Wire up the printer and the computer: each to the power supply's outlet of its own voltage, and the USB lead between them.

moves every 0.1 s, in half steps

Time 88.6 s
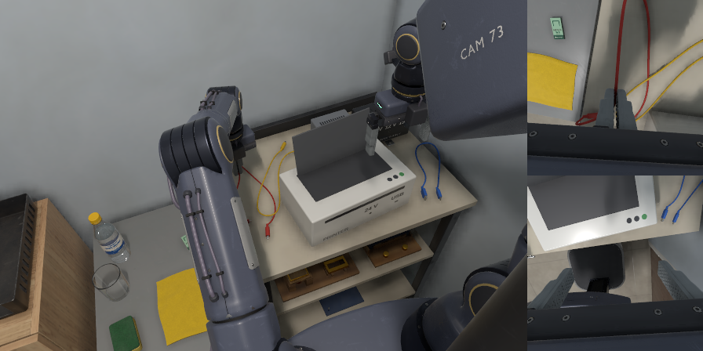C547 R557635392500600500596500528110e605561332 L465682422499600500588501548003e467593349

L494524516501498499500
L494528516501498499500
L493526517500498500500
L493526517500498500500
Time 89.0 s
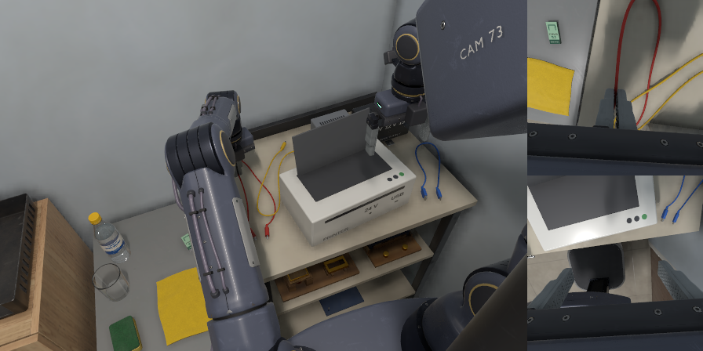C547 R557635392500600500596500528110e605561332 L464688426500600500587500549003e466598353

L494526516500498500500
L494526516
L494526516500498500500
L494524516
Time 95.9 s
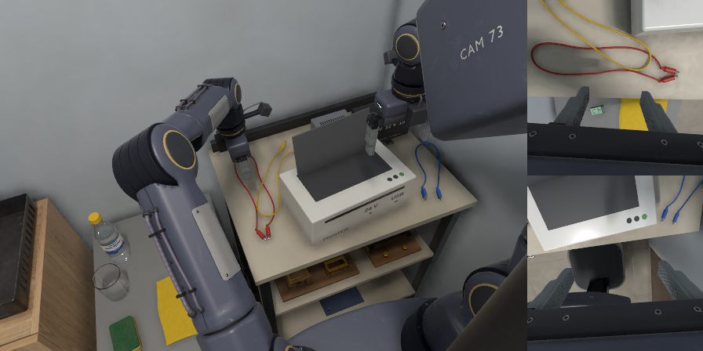C547 R557635392500600500596500528110e605561332 L472671416509600503527500404066e454588340

hold
L502500494500504500500
L504502490499512499497
L506506487500522497507
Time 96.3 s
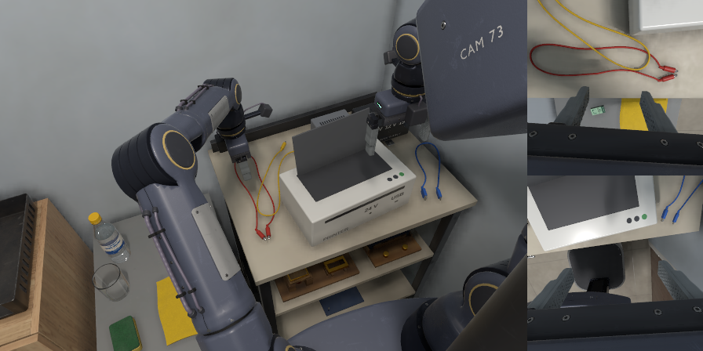C547 R557635392500600500596500528110e605561332 L472671415509600502524500403066e454588340

L510508482500528497500e483510498
L510508480500532497500
L510508477498532496497
L511508478498532496500
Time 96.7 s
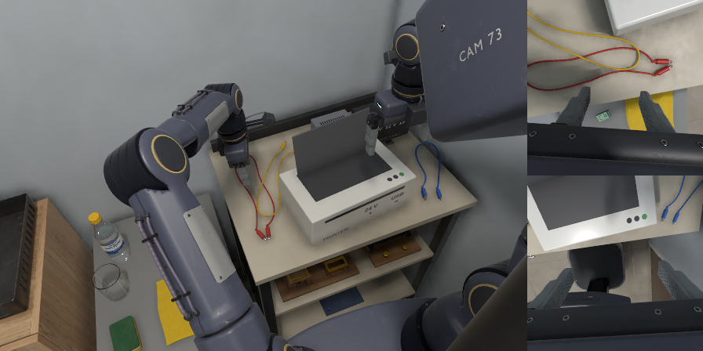C547 R557635392500600500596500528110e605562332 L474673412511599499503499400063e451589339

L511508478498532496495
L510508477498532496500
L509508478500532494500
L510508480500532494500
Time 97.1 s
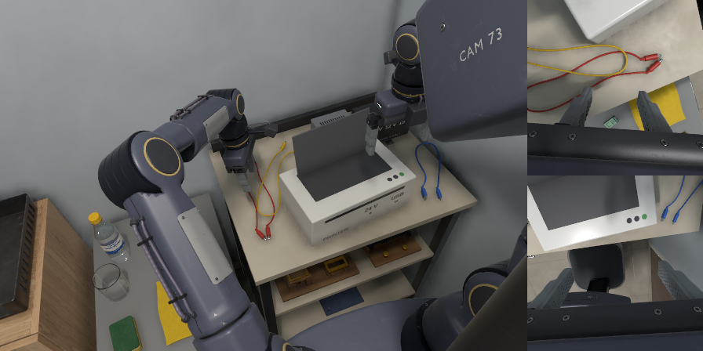C547 R557635392500600500596500528110e605562332 L476675408514599495480498402058e449590339

L511508478498534496496
L511508478500532497500
L511508478500532497500
L510508480500532497500
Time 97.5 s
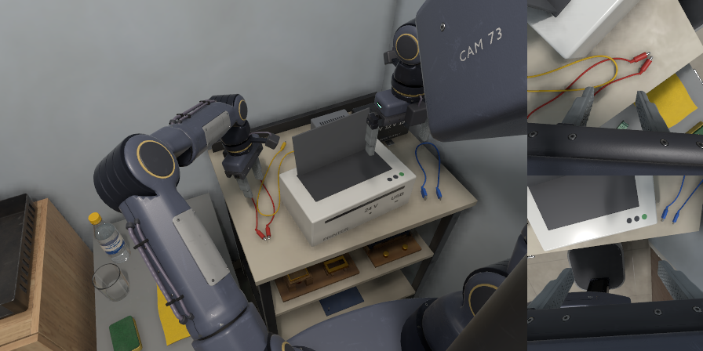C547 R557635392500600500596500528110e605562332 L479677404515599492457499410054e447591338

L510508480498532496497
L510508480498532496500
L510508480498532496500
L510510480498532496500
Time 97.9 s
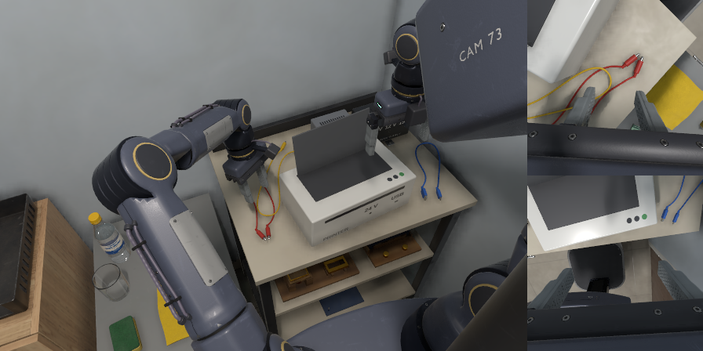C547 R557635392500600500596500528110e605562332 L481679400515598487438499422051e446592339

L509512481500532497496
L506516484499532499500
L506518487499532499500
L508520488497534497500
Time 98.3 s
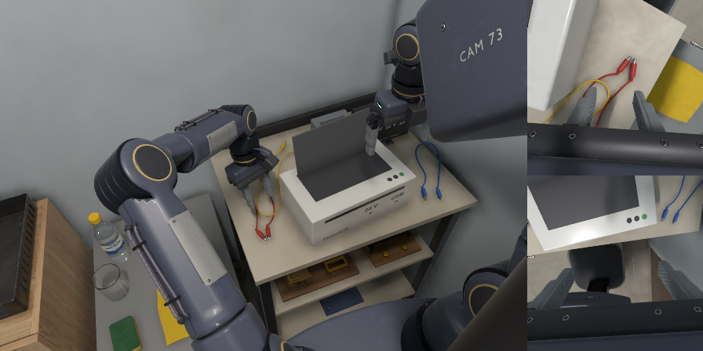C547 R557635392500600500596500528110e605562332 L482682397513598483422500438047e445594340

L508518488497534497497
L506518490497532500500
L505518491499532501500
L505520488499532499500
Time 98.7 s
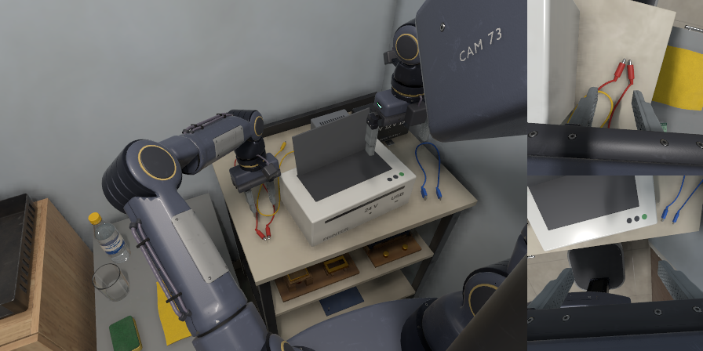C547 R557635392500600500596500528110e605562332 L483686395509597478409499458044e446597343

L505520488497532497496
L505520488499532499500
L506518490499532499500
L506516490499526499500
